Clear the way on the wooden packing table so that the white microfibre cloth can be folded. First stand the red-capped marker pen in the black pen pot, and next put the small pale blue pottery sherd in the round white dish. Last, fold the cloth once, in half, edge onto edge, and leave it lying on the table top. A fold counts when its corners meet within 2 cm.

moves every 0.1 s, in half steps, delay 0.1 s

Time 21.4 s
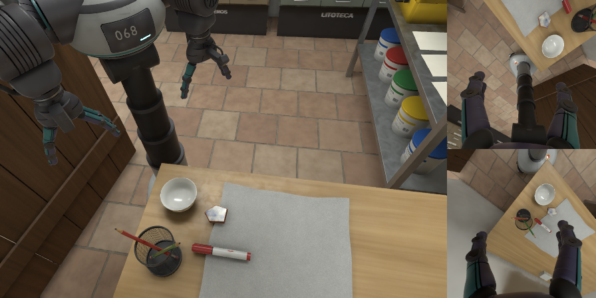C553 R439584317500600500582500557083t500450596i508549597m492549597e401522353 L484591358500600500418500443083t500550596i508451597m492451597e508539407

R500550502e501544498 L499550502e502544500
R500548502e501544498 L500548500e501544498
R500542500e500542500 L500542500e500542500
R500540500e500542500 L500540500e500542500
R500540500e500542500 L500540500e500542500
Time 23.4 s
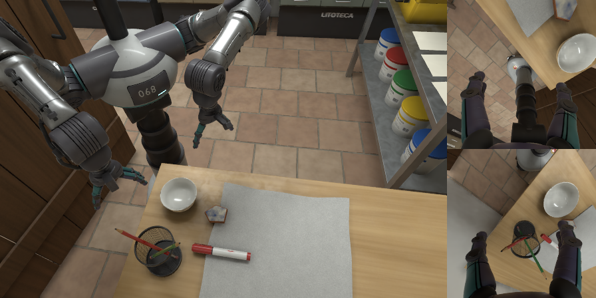C553 R439621317500600500582500557083t500450596i508549597m492549597e401560353 L485628358500600500418500443083t500550596i508451597m492451597e508577408

hold
R509502502498496500500t500502500i500499500m500499500 L515500501498504499500t500498500i500502500m500502500
R519504502495490503500t500505500i500495500m500495500 L535498500493510497500t500495500i500505500m500505500
R535506500489484507500t500508500i500492500m500492500 L563498498489518498500t500492500i500508500m500508500
R548508501486478509500t500510500i500490500m500490500 L585496497485524497500t500490500i500510500m500510500
R556510501484474510500t500510500i500489500m500489500 L598494498483526496500t500489500i500511500m500511500
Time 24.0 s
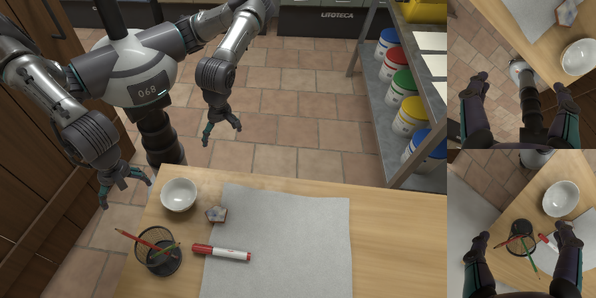C553 R445623317497600494576506564075t500456596i508543597m492543597e408561353 L495628357501600494413498451075t500544596i508457597m492457597e513580413

R558510503484474510500t500508500i500489500m500489500 L604494496482528494500t500491500i500511500m500511500
R558510503483474508500t500507500i500489500m500489500 L606494496482530494500t500493500i500504500m500504500
R558510501481472508500t500505500i500489500m500489500 L606494496482530494500t500495500i500504500m500504500
R558510501482472510500t500505500i500489500m500489500 L604494496480530494500t500496501i500508500m500508500
R558510501482472510500t500506500i500496500m500496500 L604496496480530494500t500506500i500501500m500501500
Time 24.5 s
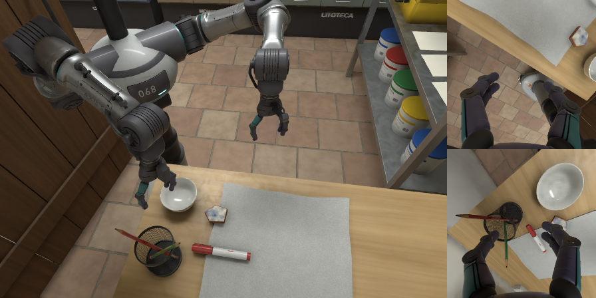C553 R461625317491597476556524579048t500468597i508527597m492527597e422566356 L523626355502597476403496477053t500532596i508468597m492468597e521587422

R558510503482472510500t500508500i500495500m500495500 L606496496482530494500t500503500i500501500m500501500
R556512501484474510500t500509500 L603494494483528496500t500499499i500498500m500498500
R549518497484474510500t500501499i500495499m500495499 L593494495485526495500t500485499i500510499m500510499
R541528492485476508500t500516496i500485496m500485496e529536493 L579494496486522495500t500472494i500520496m500520496
R525546484487480507500t500503500i500499500m500499500e517538477 L553496498491516496500t500498500i500500499m500500499
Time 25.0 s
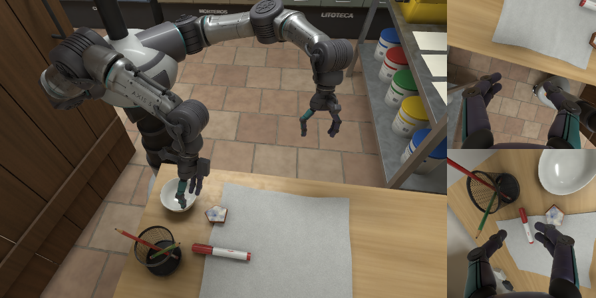C553 R475629316490591459532542585033t500476596i508520597m492520597e433575358 L551625354497592461400498503041t500527596i508474597m492474597e521594415

R511562475489484505500e513538476 L527498500495508497500t500509500i500492500m500492500
R501570471491486504500i500507501m500507501 L511498502
R496570472493488504500 Li500493501m500493501
R495554479495492503500t500499500i500502500m500502500
R497534486497496503500
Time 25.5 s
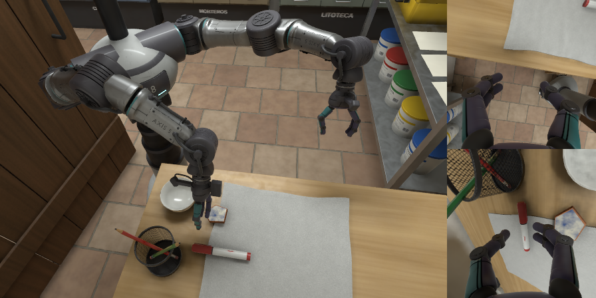C553 R477646309492586450518550584029t500480596i508520597m492520597e437585353 L556625354496591458400500509048t500530596i508471597m492471597e519596411

R499516494498498500500
hold
hold
hold
R497508495t500501500
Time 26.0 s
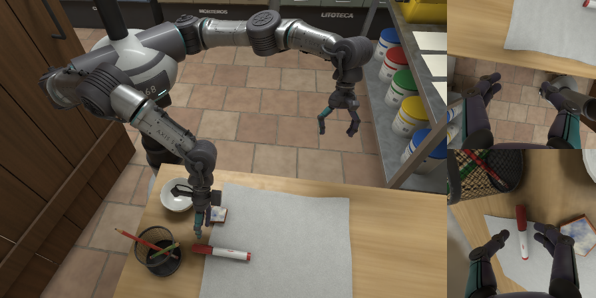C553 R477650308492586449516552584030t500479596i508520597m492520597e437587353 L556625354496591458400500509050t500531596i508470597m492470597e519596411

R495518489i500499500m500499500
R496528482
R495536479500498500500
R493536479
R494530481
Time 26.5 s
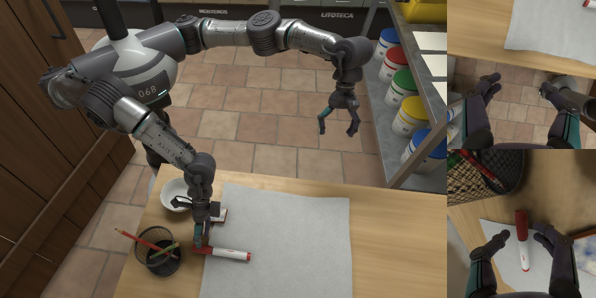C553 R476657304492586449515552584028t500480596i508520597m492520597e437591350 L556625354496591458400500509050t500531596i508470597m492470597e519596411

R497522486
R498512492
R500504498
R500502500
Rt500502500i500499500m500499500
Rt500506500i500496500m500495500
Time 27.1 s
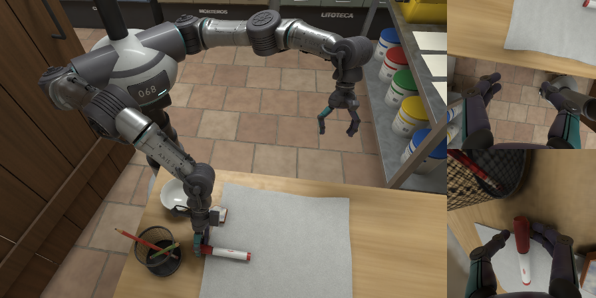C553 R475661301493586449515552584027t500480596i508518596m492519596e438596348 L556625354496591458400500509050t500531596i508470597m492470597e520596411

hold
Rt500506500i500496500
Rt500506500i500496500m500495500
Rt500506500i500496500
Rt500501499i500496500m500498500
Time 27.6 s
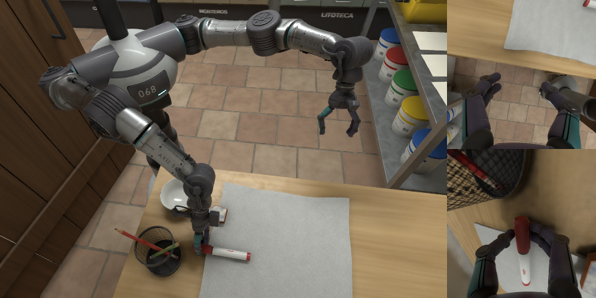C553 R475661301493586449515552584015t500487597i508514597m492514597e438596348 L556625354496591458400500509050t500531596i508470597m492470597e519596411

Rt500508497i500495499m500495499
Rt500514493i500490496m500490496
Rt500519490i500487494m500486494
Rt500518491i500487495
hold
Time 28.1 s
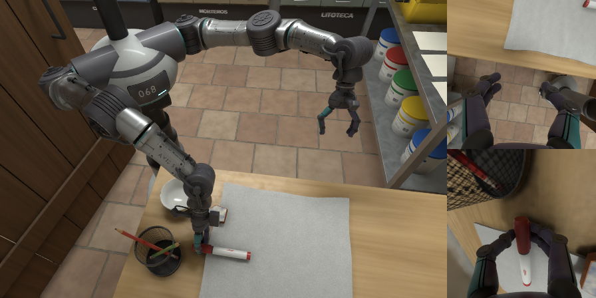C553 R475661301493586449515552584013t500489596i508513596m492513597e438596348 L556625354496591458400500509050t500531596i508470597m492470597e519596411

hold
R501492504
R500482508500500502500
R499470513499498506500
R497462513499496515500
R494456510497494523500
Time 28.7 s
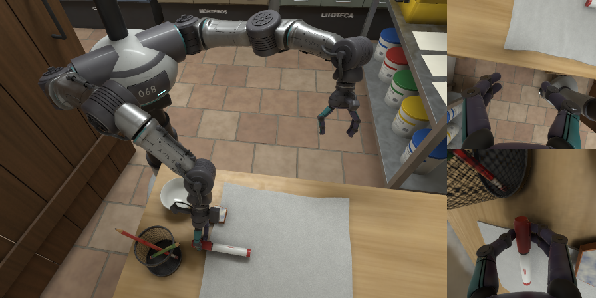C553 R475656303490585449513552584013t500489596i508513596m492513597e438592350 L556625354496591458400500509050t500531596i508470597m492470597e519596411

R493454506497492530500
R492454502498490533500e503502503
R490456502496490536500e502508500
R488456501496490536500
R490454500496490534500
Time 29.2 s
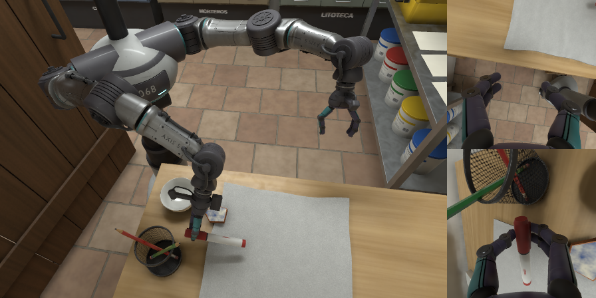C553 R473645304472579445492555583013t500489596i508513596m492513597e439592351 L556625354496591458400500508050t500531596i508470597m492470597e520596411

R490454500496490534500e508506506
R490456500496490536500e508510506
R490456500496492536500
R490456502494490536500 L500500500498500500500
R488456503496490536500
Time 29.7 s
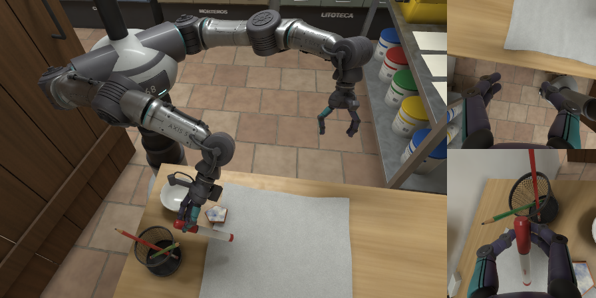C553 R470631304451562439464550579013t500489596i508513596m492513597e442594355 L556625354496591458400500509050t500531596i508470597m492470597e520596411

R488454501496490536500
R490456500496490534500
R490456500496490534500
R488456501496490536500
R488456501496490536500
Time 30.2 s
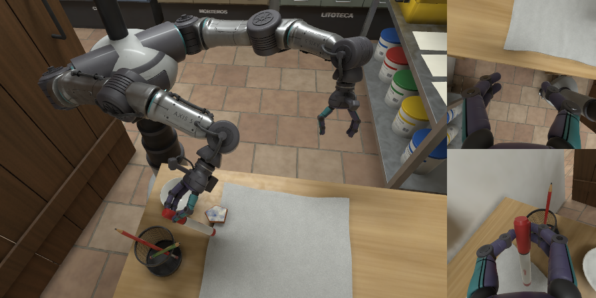C553 R467620304441544432444538573013t500489596i508513596m492513597e443593357 L556625354496591458400500509050t500531596i508470597m492470597e520596411

R488460501496490536500
R484464500496490536500e492476500
R479474499496490536500e485472495
R475486498496490534500e485472495
R470496497496492534500
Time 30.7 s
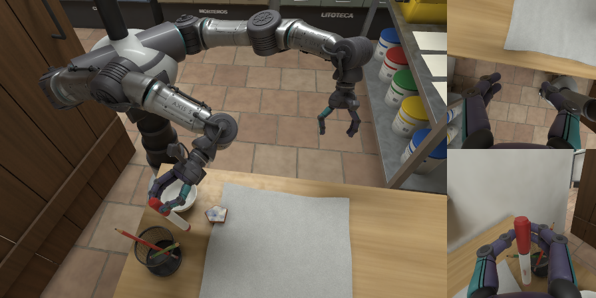C553 R462610304437518424426516565013t500489596i508513597m492513597e440586358 L556625354496590458400500509050t500531596i508470597m492470597e520596411

R470502497497492531500
R477504497497494523500e488486493
R483502498497496515500e489492486
hold
hold
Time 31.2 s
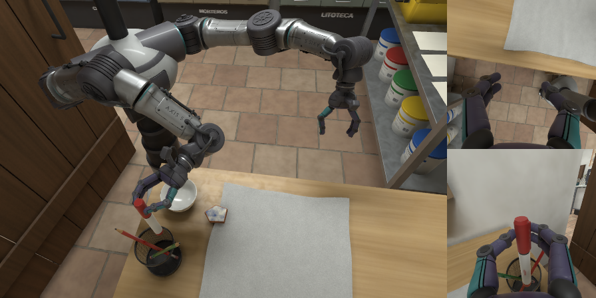C553 R456610303439502421421500561013t500489596i508513597m492513597e438582357 L556625353496591458400500509050t500531596i508470597m492470597e520596411

R500500500
hold
hold
R500508500
R500518500
R500534498
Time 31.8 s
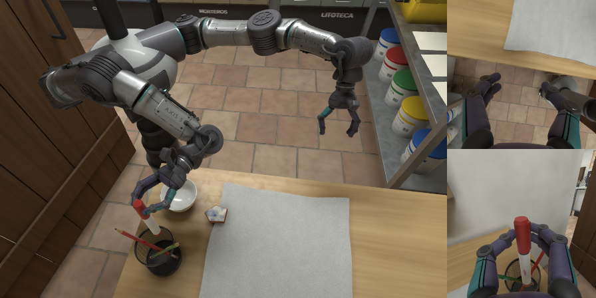C553 R456611303439502421421500561013t500489596i508513597m492513597e438583357 L556625354496590458400500509050t500531596i508470597m492470597e520596411

R500550498
R500560500
R500562500
R500560500
R498554500
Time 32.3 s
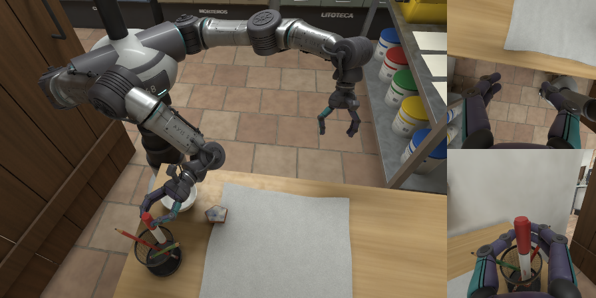C553 R456626303439502421421500561013t500489596i508513597m492513597e441594355 L556625354496590458400500509050t500531596i508470597m492470597e520596411

R498542500
R500534502
R500524502
R500514500t500513494i500490496m500490496
Rt500505498i500496499m500496499
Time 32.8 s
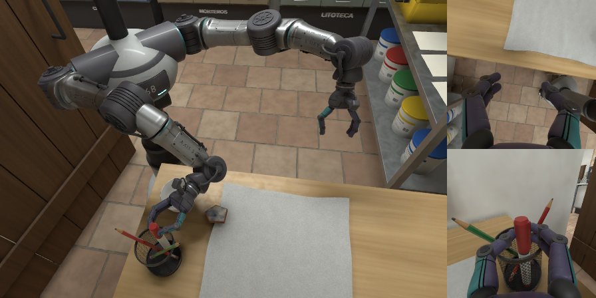C553 R456635303439502421421500561013t500489596i508513597m492513597e443600354 L556625354496590458400500509050t500531596i508470597m492470597e520596411

Rt500499500i500501500m500501500
R498502500
Rt500499500i500501500m500501500
Ri500501500
Rt500497500i500503500m500503500
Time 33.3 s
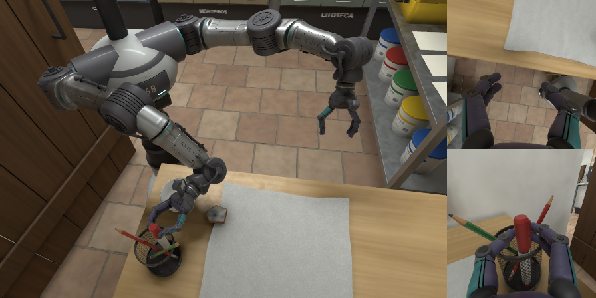C553 R456636303439502421421500561017t500487596i508515597m492515597e443600354 L556625354496590458400500509050t500531596i508470597m492470597e520596411

Rt500492500i500506500m500506500
Rt500492500i500506500m500507500
Ri500504500m500504500
hold
hold
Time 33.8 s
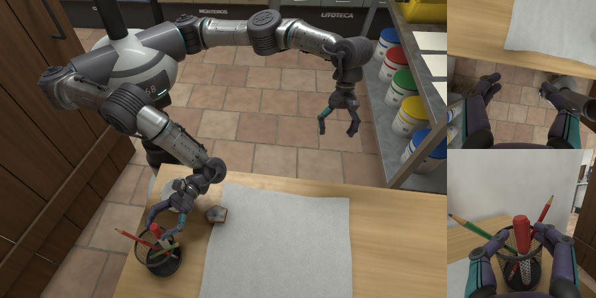C553 R456636303439502421421500561031t500478596i508521597m492521597e443600354 L556625354496590458400500509050t500531596i508470597m492470597e520596411

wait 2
R509496510501500498500e500500500
R518492523503504493500t500498500i500501500m500502500e501500504
R524490533505508486500t500495500i500505500m500505500
R529488538508510480500t500492500i500508500m500508500
R528490531509514475500t500490500i500511500m500511500
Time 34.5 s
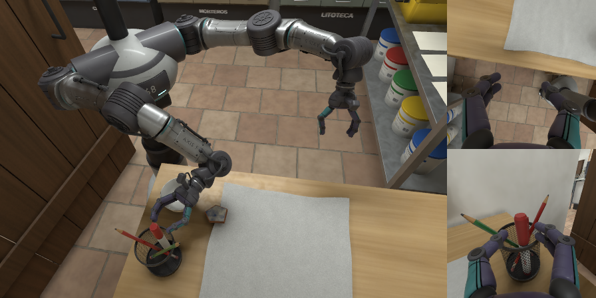C553 R460635307437507422422503563034t500477596i508522597m492522597e443600355 L556625354496590458400500509050t500531596i508470597m492470597e520596411

R523494519510516471500t500492500
R517498510510516471500
R514500507510516471500
R514500507510516471500
R514502505512516471500
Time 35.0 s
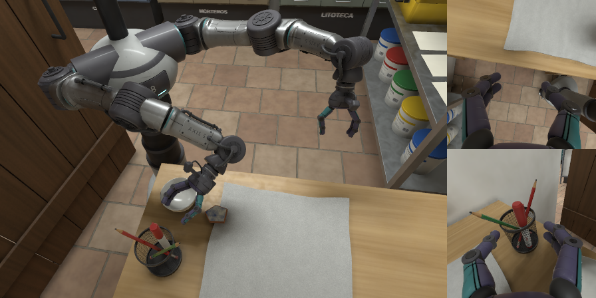C553 R466634313432533435437517575055t500467596i508533597m492533597e445604358 L556625354496590458400500509050t500531596i508470597m492470597e520596411

R512500506511516469500
R512500506509514467500
R514500505509512467500
R514500505509512467500
R512500506509514467500
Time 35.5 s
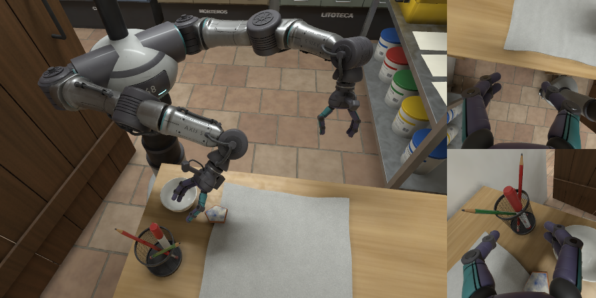C553 R470635314437556447452525584055t500467596i508533597m492533597e445605358 L556625354496590458400500509050t500531596i508470597m492470597e520596411

R512500506511514467500
R512502506511514469500
R512500506511516469500
R512500506512516471500
R512502506512518471500
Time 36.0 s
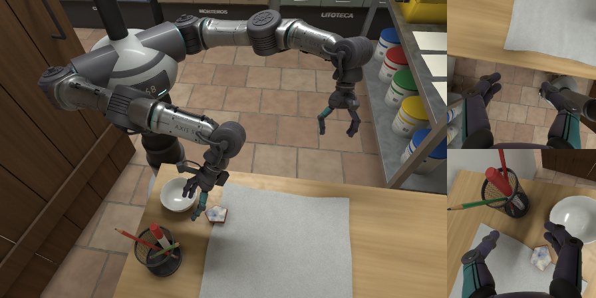C553 R474636316453580463476528593055t500466596i508533597m492533597e443600354 L556625354496590458400500509050t500531596i508470597m492470597e520596411

R514502505512518473500
R512500506512518473500
R512502506513518474500
R512504506514518474500
R514512505514518472500e479496472
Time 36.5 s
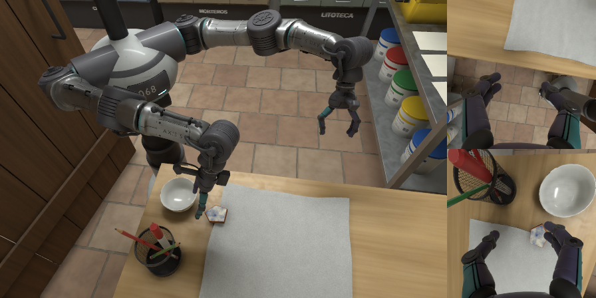C553 R477637318471593480498520598055t500466596i508533597m492533597e440597351 L556625354496590458400500509050t500531596i508470597m492470597e520596411

R516520507512518473500e472498469
R518528508510516471500
R519536510510516471500
R519536510510516471500
R516534509510514473500
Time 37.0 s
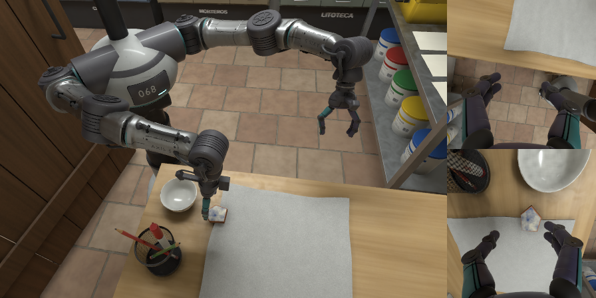C553 R483644320495600493518508598055t500466596i508533597m492533597e432597342 L556625354496590458400500509050t500531596i508470597m492470597e520596411

R512526507508510480500
R508516506505508486500
hold
R500502500
hold
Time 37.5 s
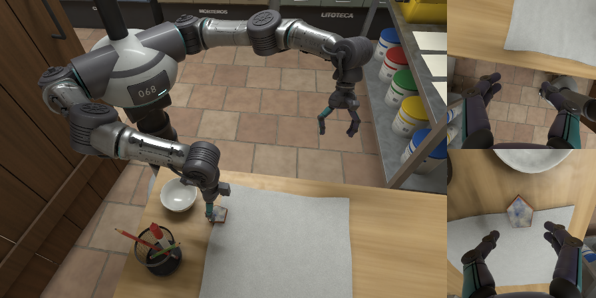C553 R485649321508600498526500596055t500466596i508533597m492533597e430598340 L556625354496590458400500509050t500531596i508470597m492470597e520596411

hold
R500508500t500501500i500499500m500499500
R500520500500502500500
R500532500500504500500
R500540500500504500500m500499500
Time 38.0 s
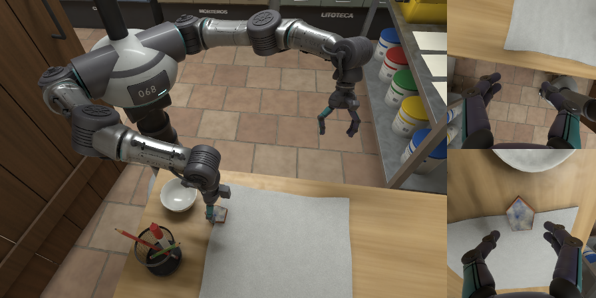C553 R485652321508600498527500596054t500467596i508532597m492533597e430599340 L556625354496590458400500509050t500531596i508470597m492470597e520596411

R500540500500504500500
R500534500
R500524502
R498514500
R498506500
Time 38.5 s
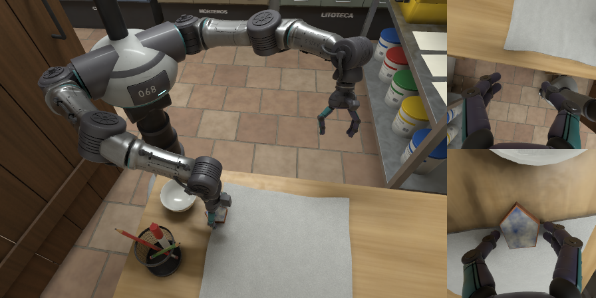C553 R485661321508600498529500596054t500467596i508532597m492532597e431604340 L556625354496590458400500509050t500531596i508470597m492470597e520596411

hold
Rt500501500i500499500m500499500
Rt500504500i500495500m500495500
hold
Rt500504500i500495500m500495500
Ri500495500m500495500
Ri500495500m500495500
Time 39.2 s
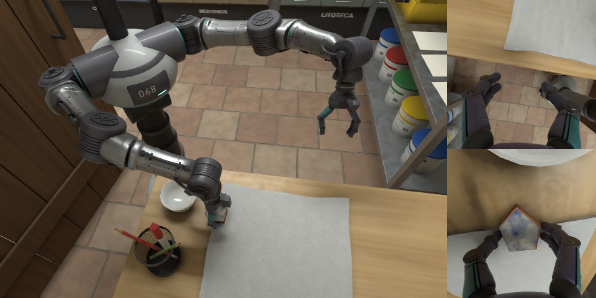C553 R485662321508600498529500596046t500471596i508528597m492528597e431605340 L556625354496590458400500509050t500531596i508470597m492470597e520596411

Rt500503500i500495500m500495500
Rt500505500i500498500m500495500
Rt500500499i500501500m500495500
Rt500499500m500495500
Rt500504499i500496499m500497499
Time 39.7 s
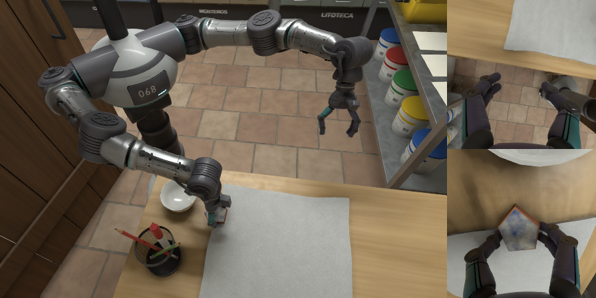C553 R485662321508600498529500596041t500472596i508526597m492523597e431605340 L556625354496590458400500509050t500531596i508470597m492470597e520596411

Rt500510499i500492499m500494499
Rt500513498i500491498m500493498
Rm500492498
Ri500491499
hold
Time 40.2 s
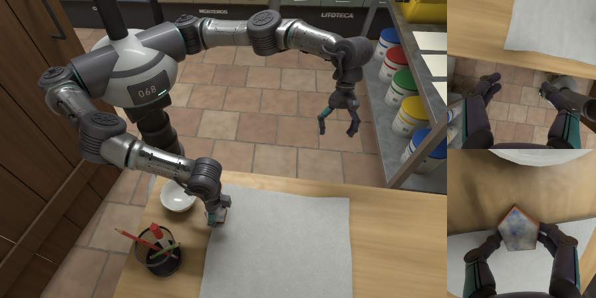C553 R485662321508600498529500596038t500473596i508524596m492521597e431605340 L556625354496590458400500509050t500531596i508470597m492470597e520596411

Rt500512498
R500496500
R498488500
R497476503
R495458503
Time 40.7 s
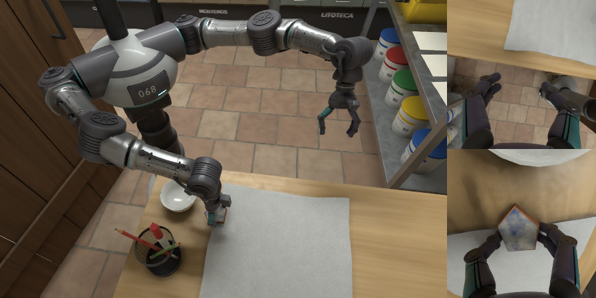C553 R485661321508600498529500596038t500473596i508524597m492521597e431604339 L556625354496591458400500509050t500531596i508470597m492470597e520596411

R489442505
R476442512e466456485
R461448519
R444464525
R432480532
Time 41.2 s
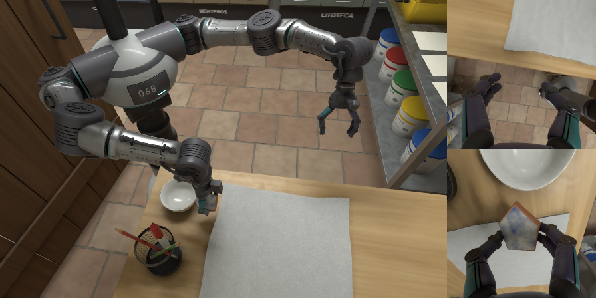C553 R480647324508600498529500596036t500475596i508523597m492520596e423593337 L556625354496591458400500509050t500531596i508470597m492470597e520596411

R428494535
R434506534
R453512525
R471510515
R485504508
